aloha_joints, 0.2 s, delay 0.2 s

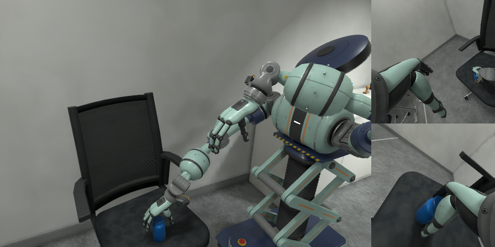R joints 65 6 -77 41 -145 52 -125, 740 -80 551, 0 0 -100, 99 -12 0, 92, tips 15 -7 124, 21 100 125, 4 101 125, -12 101 122. L joints 131 37 -101 91 93 -81 54, 579 161 1049, 0 0 -100, -100 0 0, 96, tips 15 12 123, 21 -106 124, 4 -106 125, -13 -107 122. Torso joints 180. Camera 947 677 1388, -37 -84 -41, -91 40 0
[2.294, 0.639, -1.763, 1.594, 1.619, -1.417, 0.945, 1.00, 0.015, 0.012, 0.123, 0.021, -0.106, 0.124, 0.004, -0.106, 0.125, -0.013, -0.107, 0.122, 1.142, 0.100, -1.351, 0.712, -2.523, 0.912, -2.175, 0.96, 0.015, -0.007, 0.124, 0.021, 0.100, 0.125, 0.004, 0.101, 0.125, -0.012, 0.101, 0.122, 0.180]

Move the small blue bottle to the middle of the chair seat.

[2.294, 0.639, -1.763, 1.594, 1.619, -1.417, 0.945, 1.00, 0.015, 0.012, 0.123, 0.021, -0.106, 0.124, 0.004, -0.106, 0.125, -0.013, -0.107, 0.122, 1.143, 0.100, -1.351, 0.711, -2.523, 0.912, -2.175, 0.42, 0.019, 0.029, 0.126, 0.024, 0.083, 0.128, 0.002, 0.085, 0.128, -0.016, 0.081, 0.124, 0.180]
